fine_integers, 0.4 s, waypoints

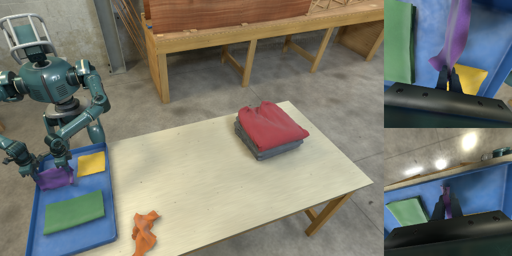R 550 -115 915, 3 0 -100, -100 1 -3, 14. L 549 33 916, 4 -5 -100, -100 1 -4, 6. Base. Camera 1456 423 1938, -67 23 -70, 33 95 0
54983,-11491,91532,-21887,22212,-374,1404,54938,3328,91588,22009,-22267,962,619,0,0,0

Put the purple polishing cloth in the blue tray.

47899,-11543,86638,-21743,22000,-679,1076,47859,3408,87033,22154,-22405,1342,546,7,19,0
